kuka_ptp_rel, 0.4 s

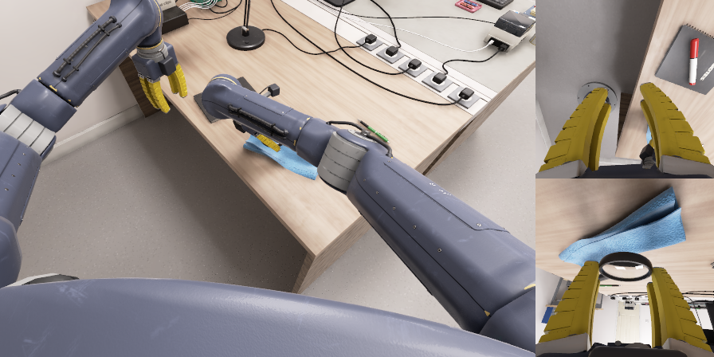R joints 58 -15 -77 50 69 -131 -14, 652 78 818, 30 -50 -81, 86 51 0, 78. L joints 53 41 -44 84 109 -132 -36, 643 377 917, 0 0 -100, 92 -39 0, 50. Camera 88 11 1470, 52 8 -85, 16 -99 0

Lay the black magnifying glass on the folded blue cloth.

R: PTP_REL {A1 -1.43, A2 -1.89, A3 -2.53, A4 -5.82, A5 -4.37, A6 7.86, A7 -3.41}
R: GRIP(68.5)
L: PTP_REL {A1 -0.04, A2 0.05, A3 0.05, A4 0.01, A5 -0.01, A6 0.04, A7 -0.07}
L: GRIP(49.7)
